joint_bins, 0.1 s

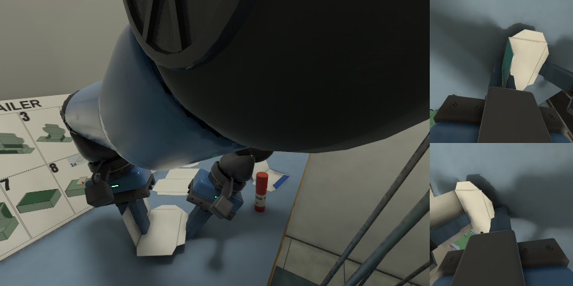R joints -52 -1 72 2 -38 87, 347 133 17, 32 44 -84, -49 -68 -55, 0. L joints 5 -1 83 8 -89 -42, 395 213 41, -11 -14 -98, -58 -80 18, 4. Torso joints 801. Base. Camera 70 285 321, 73 -58 -35, -63 -78 -2

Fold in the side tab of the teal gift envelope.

128 128 128 128 128 128 3 122 125 128 121 137 134 0 128 128 128 128
